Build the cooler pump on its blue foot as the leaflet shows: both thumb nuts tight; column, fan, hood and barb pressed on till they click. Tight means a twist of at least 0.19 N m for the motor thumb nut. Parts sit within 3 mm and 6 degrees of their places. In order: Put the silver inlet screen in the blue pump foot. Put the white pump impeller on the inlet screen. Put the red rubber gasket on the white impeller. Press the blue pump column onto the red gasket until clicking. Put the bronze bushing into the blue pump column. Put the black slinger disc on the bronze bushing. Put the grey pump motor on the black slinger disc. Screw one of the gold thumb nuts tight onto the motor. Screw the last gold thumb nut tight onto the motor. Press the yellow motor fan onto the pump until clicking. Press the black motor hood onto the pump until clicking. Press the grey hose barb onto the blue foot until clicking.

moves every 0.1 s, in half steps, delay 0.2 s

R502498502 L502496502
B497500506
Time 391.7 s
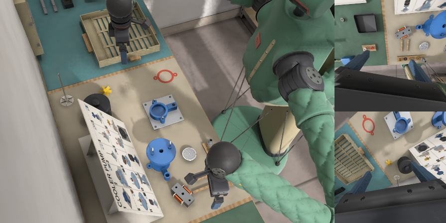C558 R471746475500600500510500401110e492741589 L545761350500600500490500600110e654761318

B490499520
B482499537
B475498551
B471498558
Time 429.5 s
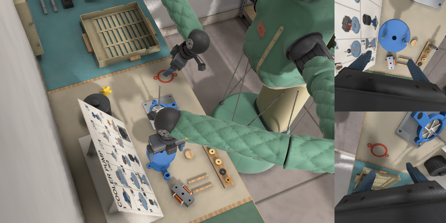C558 R515790492455587519460500408086e493713595 L511779387500600500592500538099e633709356

R512564534508514516500e510480442
R508540524506510510500e510484458
R506514514
hold
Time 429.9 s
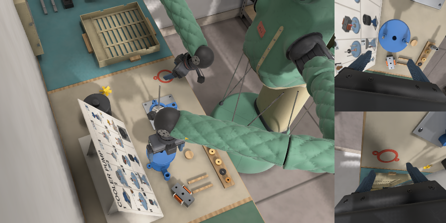C558 R517806500446578531449500414086e496707584 L510779387500600500592500538099e633709356

hold
hold
hold
R502498502
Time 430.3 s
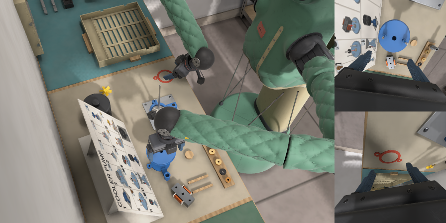C558 R518807501446578533448500415086e496706583 L510779387500600500592500538099e633709356

hold
hold
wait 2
R494504506500500500503
R486512512
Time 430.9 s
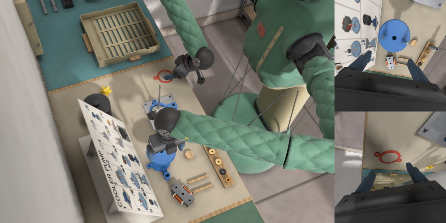C558 R518807501447578533448500415086e496706583 L511779387500600500592500538099e633709356

R476522518
R470526522500498502495
R476528518
R488528510
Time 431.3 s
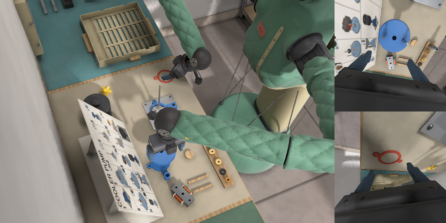C558 R515810503447578533448500415089e495708585 L511779387500600500592500538099e633709356

R496526502
R500520500
R502512502
R502506504
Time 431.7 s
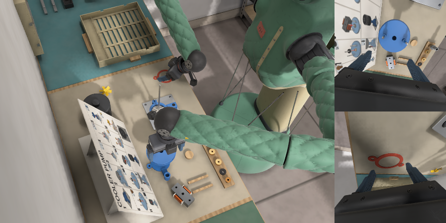C558 R511816505446577533449500414084e493712586 L511779387500600500592500538099e633710356

R502504504
R502502502
hold
hold
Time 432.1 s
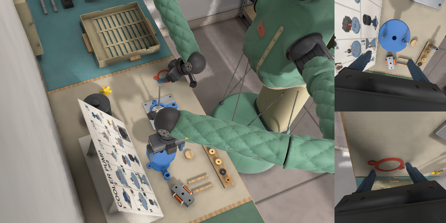C558 R511819505446577533449500414084e493713585 L511779387500600500592500538099e633709356

hold
hold
R502500502
hold
hold
R502498502
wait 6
R500496502
hold
R502496502
hold
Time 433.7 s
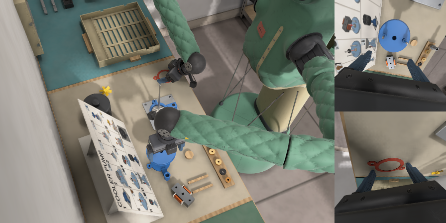C558 R511819505446577533449500414084e493713585 L511779387500600500592500538099e633709356

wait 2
R500498502500500500497
R500498502500500500496
hold
R502498504498500500497
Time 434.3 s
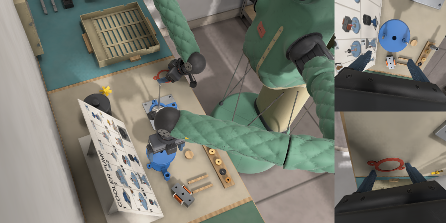C558 R511819505446577533449500414080e493713585 L511779387500600500592500538099e633709356

hold
R502496502500500500497
hold
hold
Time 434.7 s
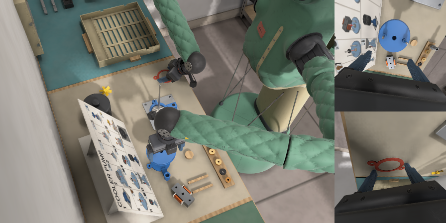C558 R511819505446578532449500414076e493713586 L511779387500600500592500538099e633709356

hold
hold
R502498504500500500490
R502498502500500500490
hold
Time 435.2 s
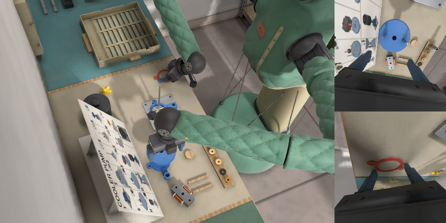C558 R511819505446578532449500414076e493713586 L511779387500600500592500538099e633709356

hold
R502498502
hold
R500498502500500500503
R500498502500500500503
R502498502500500500495
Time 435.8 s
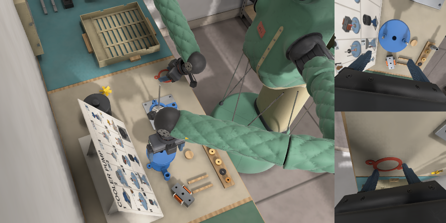C558 R511818505446577533449500414066e493713585 L511779387500600500592500538099e633710356

hold
R502496502
R502494502498500500522
R504494504
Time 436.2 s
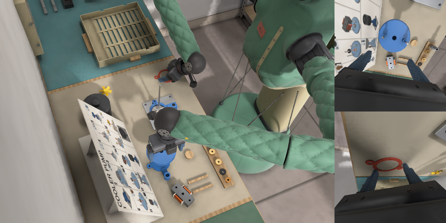C558 R511818505446577533449500414064e493713585 L511779387500600500592500538099e633709356

R506496506
R504498506
hold
hold
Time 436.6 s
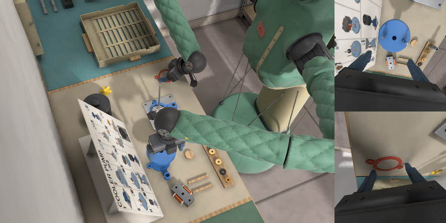C558 R511818505446578532449500414086e493713586 L511779387500600500592500538099e633709356

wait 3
R502500502
R502502502
R502504502
R500502502
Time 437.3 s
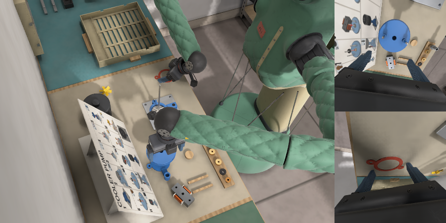C558 R512818505446578532449500414086e493713586 L511779387500600500592500538099e633709356

R500500502
hold
hold
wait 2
R502500502500500500497
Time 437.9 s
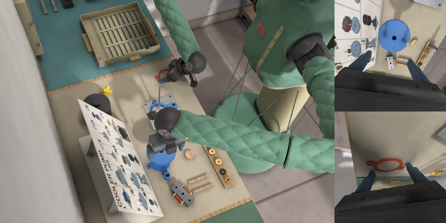C558 R512819505446578532449500414086e493714586 L511779387500600500592500538099e633709356

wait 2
R502500504498500498496
hold
R500500502500500500497
hold
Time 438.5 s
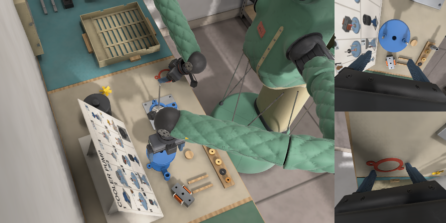C558 R512819505446578532448500414082e493714586 L511779387500600500592500538099e633709356

R500500502500500500497
hold
R502500504500500500497
hold
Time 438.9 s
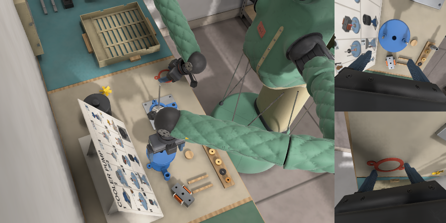C558 R512819505446578532448500414076e493714586 L511779387500600500592500538099e633709356

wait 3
R502482504
R500464502500502500500
R500440494498508500500
R500424484500516500500
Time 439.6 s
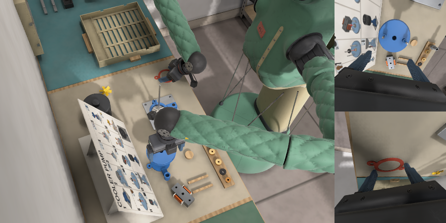C558 R512818505446578533448500414075e493713586 L510779387500600500592500538099e633709356

R496414466500534500500e520458468
R494412450500548500500e536430438
R492406442500556500500e544424426
R496404440500558500500e552422426
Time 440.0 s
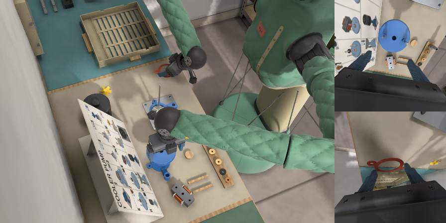C558 R511804502451578539438500422075e496706585 L511779387500600500592500538099e633710356

R494402442500560500500e552432428
R494402444500558500500e558432428
R494404444500558500500e550452432
R494404438500558502500e534476434
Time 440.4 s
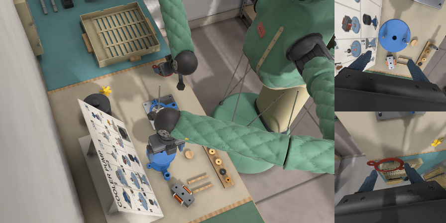C558 R510784488471578556411500455075e508687571 L511779387500600500592500538099e633709356

R492410432500558500500e520498434
R490416424500560500500e518506426
R490446420500556500500e510524418
R490472418500550500500e504538414
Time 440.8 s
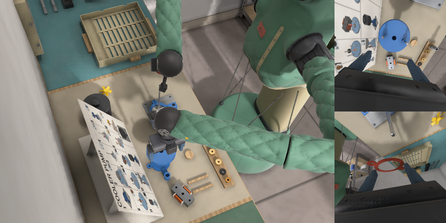C558 R508764474498578563400500496075e517678560 L511779387500600500592500538099e633709356

R492516438500536500500
R496550462500524502500
R498578486
R500592496e476558464
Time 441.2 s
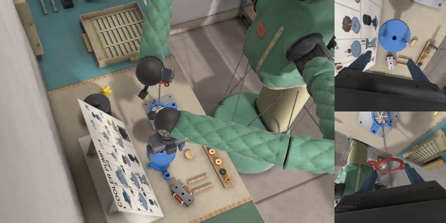C558 R506758458520578560405500532075e519682546 L511779387500600500592500538099e633709356

R502600500e476560464
R502598502e476562468
R500598502e476564468
R502598502e468578474
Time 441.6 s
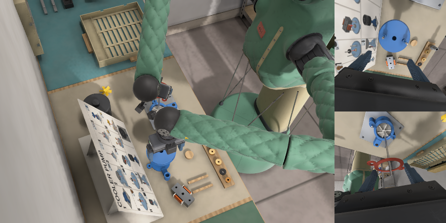C558 R506777455522578559407500536075e515691541 L510779387500600500592500538099e633709356

R502582502
R500570504
R500548504498500500500
R502536504
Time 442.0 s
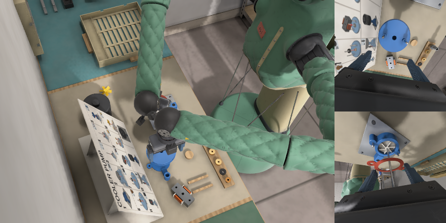C558 R506798455522577559407500536075e510703538 L511779387500600500592500538099e633709356

R502520504
R500504502
hold
hold
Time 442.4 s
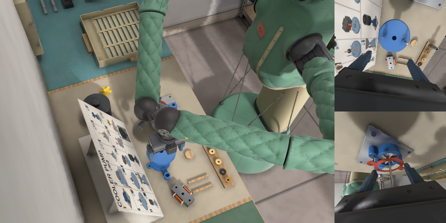C558 R506807455523578559407500536075e508708537 L511779387500600500592500538099e633709356

hold
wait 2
R502502506500504500500
R502508508500506498500
R502506508
